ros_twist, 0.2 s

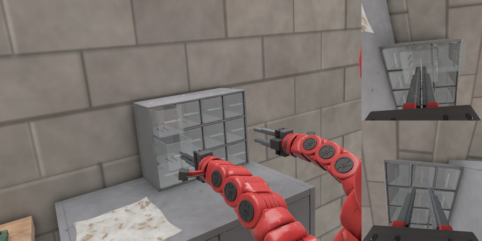R 764 -195 155, 100 0 0, 0 0 -100, 27. L 771 95 154, 100 0 -1, 1 0 100, 3. Camera 29 454 443, 88 -43 -21, -46 -88 -10

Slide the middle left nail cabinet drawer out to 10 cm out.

right_twist: {linear: {x: -0.001, y: 0.002, z: 0.002}, angular: {x: 0.00, y: 0.00, z: 0.00}}
right_gripper: {position: 0.027}
left_twist: {linear: {x: -0.001, y: 0.003, z: 0.001}, angular: {x: -0.01, y: -0.01, z: 0.00}}
left_gripper: {position: 0.032}
